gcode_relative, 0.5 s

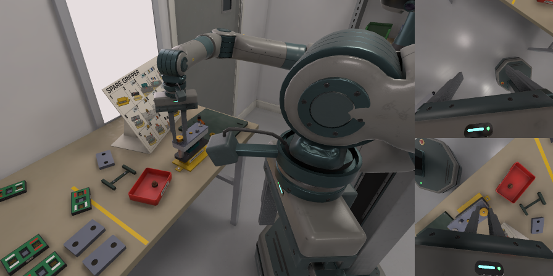R 645 -66 137, 0 0 -100, 99 15 0, 23. L 462 429 276, 0 0 -100, 0 -100 0, 128. Base. Camera 563 587 604, -2 -81 -59, -100 3 -1

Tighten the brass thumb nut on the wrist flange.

T1 G91 G1 X-0.7 Y0.0 Z0.1 A-0.1 B0.0 C-58.2 S0.1
